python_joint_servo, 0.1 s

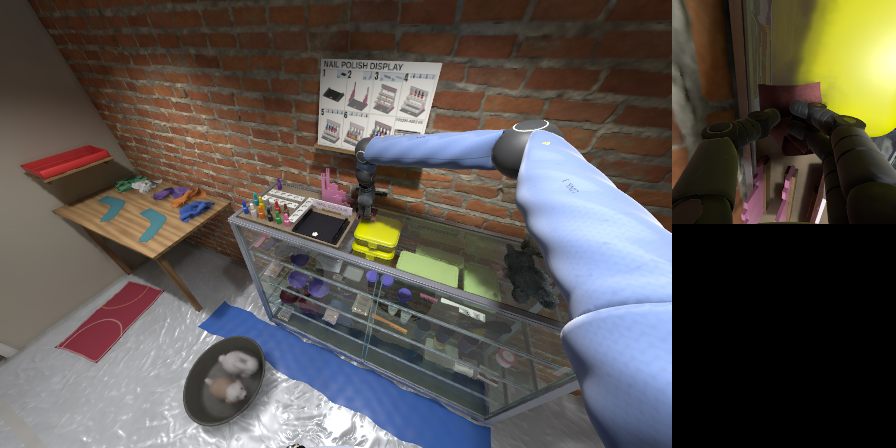R joints 95 22 -110 76 -69 -15 -12, 1002 -158 1127, 36 -16 -92, -84 37 -40, 11, tips 0 -17 176, 15 17 178, -15 16 178. Torso joints 946. Base. Head 0 40. Camera 143 -5 1771, 76 0 -65, 0 -100 0
arm.servo_j([1.651, 0.379, -1.919, 1.321, -1.197, -0.253, -0.211])
arm.gripper.move(0.011)
arm.move_thumb(0.000, -0.017, 0.176)
arm.move_index(0.015, 0.017, 0.178)
arm.move_middle(-0.015, 0.016, 0.178)
torso.move(0.946)
base.move(0.000, 0.000, 0.000)
head.move(-0.001, 0.701)

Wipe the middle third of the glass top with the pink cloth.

arm.servo_j([1.640, 0.380, -1.927, 1.221, -1.155, -0.235, -0.307])
arm.gripper.move(0.016)
arm.move_thumb(0.000, -0.017, 0.177)
arm.move_index(0.015, 0.017, 0.179)
arm.move_middle(-0.015, 0.024, 0.181)
base.move(0.000, 0.000, -0.001)
head.move(0.002, 0.701)
